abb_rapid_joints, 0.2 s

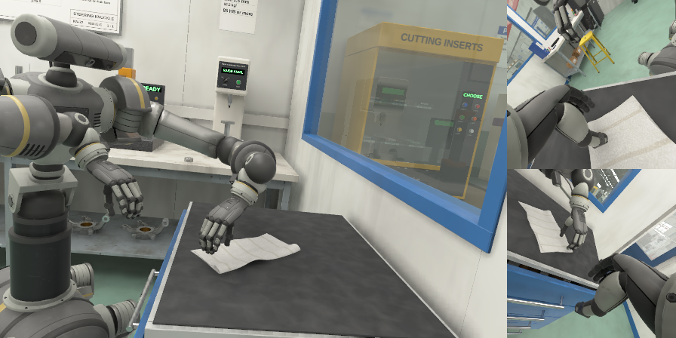R joints 111 34 -97 143 -142 85 -89, 485 1 118, 16 7 -98, 91 37 18, 48, tips 13 9 105, 18 70 105, 3 70 105, -10 70 102, -23 72 92. L joints 84 50 -66 93 106 -74 -60, 603 167 48, 0 -1 -100, 9 100 -1, 48, tips 12 -9 105, 18 -70 105, 3 -70 105, -11 -70 102, -23 -72 92. Torso joints 191. Camera 1139 -380 383, -63 75 -20, 75 65 12
T_ROB_R: MoveAbsJ [111.3,34.2,-97.0,143.0,-141.7,84.6,-88.6], vmax, fine, tool0;
T_ROB_R: g_MoveTo 48.4;
T_ROB_R: Set_thumb [12.7,8.8,104.6];
T_ROB_R: Set_index [17.8,69.7,105.5];
T_ROB_R: Set_middle [3.4,69.8,105.2];
T_ROB_R: Set_ring [-10.3,70.4,102.2];
T_ROB_R: Set_little [-23.3,72.1,91.6];
T_ROB_L: MoveAbsJ [84.5,50.1,-66.4,92.7,106.2,-74.2,-60.1], vmax, fine, tool0;
T_ROB_L: g_MoveTo 47.9;
T_ROB_L: Set_thumb [12.5,-9.4,104.7];
T_ROB_L: Set_index [17.7,-69.8,105.0];
T_ROB_L: Set_middle [3.1,-70.0,105.4];
T_ROB_L: Set_ring [-10.6,-69.8,102.1];
T_ROB_L: Set_little [-22.6,-72.0,92.1];
Set_torso [191.2];

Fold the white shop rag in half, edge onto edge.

T_ROB_R: MoveAbsJ [111.3,34.4,-97.0,143.0,-141.7,84.5,-88.7], vmax, fine, tool0;
T_ROB_R: g_MoveTo 48.5;
T_ROB_R: Set_thumb [12.8,8.8,104.7];
T_ROB_R: Set_index [17.8,70.2,105.5];
T_ROB_R: Set_middle [3.5,70.0,105.3];
T_ROB_R: Set_ring [-10.2,70.6,102.2];
T_ROB_R: Set_little [-23.2,71.7,91.3];
T_ROB_L: MoveAbsJ [83.8,49.4,-66.4,91.8,106.3,-74.5,-62.7], vmax, fine, tool0;
T_ROB_L: g_MoveTo 48.0;
T_ROB_L: Set_thumb [12.6,-9.7,104.7];
T_ROB_L: Set_index [17.7,-69.4,105.0];
T_ROB_L: Set_middle [3.2,-70.1,105.4];
T_ROB_L: Set_ring [-10.6,-69.5,102.1];
